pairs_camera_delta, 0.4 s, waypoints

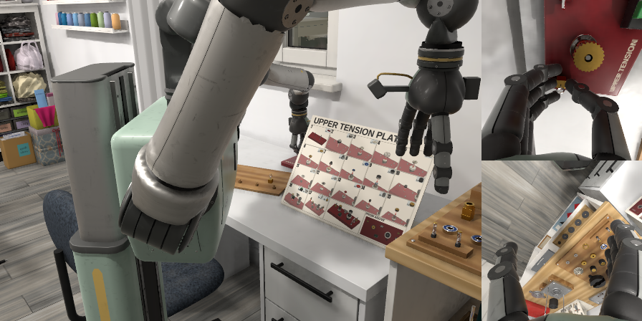R 289 3 674, 4 93 35, 11 -35 93, 126, tips 0 -75 145, 23 74 147, 0 74 147, -23 74 147. L 241 -37 1729, 10 91 41, -74 35 -58, 10, tips 0 14 145, 23 -9 145, 0 -14 147, -23 -8 145. Base. Camera 629, -4 -93 -35

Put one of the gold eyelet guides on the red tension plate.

R: position x=+0 y=+0 z=+0 rotation rx=+0.0 ry=+0.0 rz=-0.1 | L: position x=+0 y=+3 z=+0 grip=-10 thumb thumb_x=+0 thumb_y=-4 thumb_z=-1 index index_x=+0 index_y=+0 index_z=+0 middle middle_x=+0 middle_y=+8 middle_z=-3 ring ring_x=+0 ring_y=+0 ring_z=+0 | base forward=+0 left=+0 turn_left=+0.0
